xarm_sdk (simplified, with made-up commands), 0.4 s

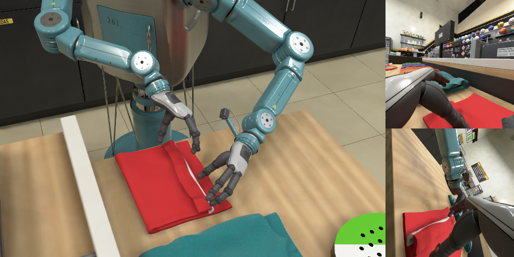R 439 303 839, 42 16 -90, 17 95 25, 96, tips 15 -12 123, 22 105 124, 4 105 126. L 546 425 835, 61 -55 -57, -79 -50 -36, 96, tips 15 13 123, 21 -105 124, 4 -105 126. Camera 1163 611 1561, -71 -26 -65, -38 93 4
right.set_servo_cartesian([438.7, 303.2, 838.6, 164.6, 21.8, 163.8])
right.set_gripper_position(850)
right.move_thumb(15.4, -11.9, 123.0)
right.move_index(21.6, 105.5, 124.3)
right.move_middle(3.9, 105.1, 125.5)
left.set_servo_cartesian([545.5, 424.8, 835.5, -147.7, -47.5, -82.6])
left.set_gripper_position(850)
left.move_thumb(15.0, 12.6, 122.7)
left.move_index(20.9, -105.1, 124.4)
left.move_middle(4.3, -105.1, 125.7)

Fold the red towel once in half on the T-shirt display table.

right.set_servo_cartesian([426.2, 293.7, 894.3, 164.6, 21.7, 163.8])
right.move_thumb(15.5, -12.3, 122.7)
right.move_index(21.4, 106.1, 124.5)
right.move_middle(3.7, 106.1, 125.1)
left.set_servo_cartesian([533.0, 426.6, 886.7, -147.7, -47.5, -82.6])
left.move_thumb(14.9, 12.4, 122.5)
left.move_index(20.8, -105.6, 124.5)
left.move_middle(4.5, -106.6, 125.2)
